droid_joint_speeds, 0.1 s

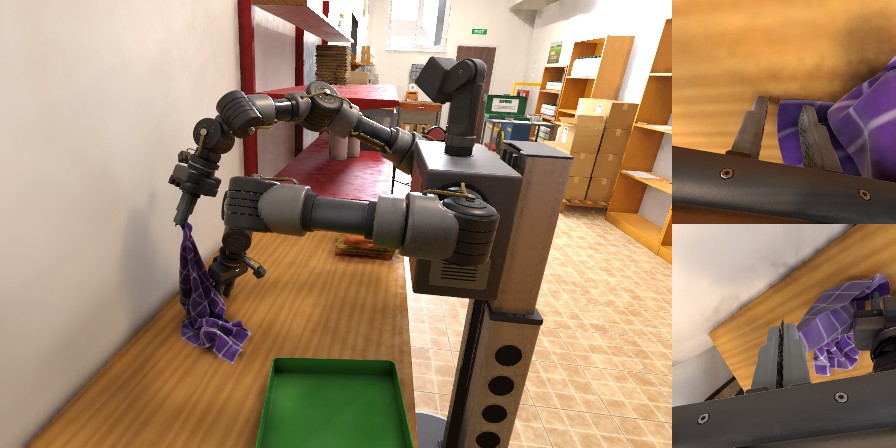R joints 118 -12 -118 54 -52 28 11, 675 96 1072, 34 28 -90, -31 -87 -39, 2. L joints 93 2 -113 76 -59 -7 143, 624 13 821, 30 -10 -95, 37 93 2, 30. Torso joints 676. Base. Camera 224 930 1414, 10 -93 -36, -99 -12 4

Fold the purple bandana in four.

[0.00, 0.00, 0.00, 0.01, 0.00, 0.00, 0.00, 1.00, -0.04, -0.02, -0.01, -0.06, 0.03, -0.01, -0.04, 0.73, 0.000, 0.000, 0.000, 0.00]
